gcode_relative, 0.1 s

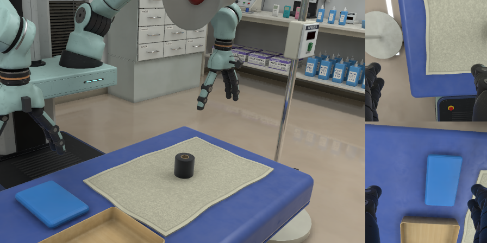R 614 -376 157, 0 0 -100, 0 100 0, 152, tips 0 -92 177, 15 90 178, -15 90 178. L 673 301 177, 0 0 -100, 0 -100 0, 152, tips 0 92 177, 15 -91 178, -15 -91 178. Camera 1395 -732 569, -60 71 -36, 74 66 7

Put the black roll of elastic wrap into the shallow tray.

T1 G91 G1 X0.1 Y0.1 Z-8.1
T2 G91 G1 X0.0 Y0.1 Z-8.6
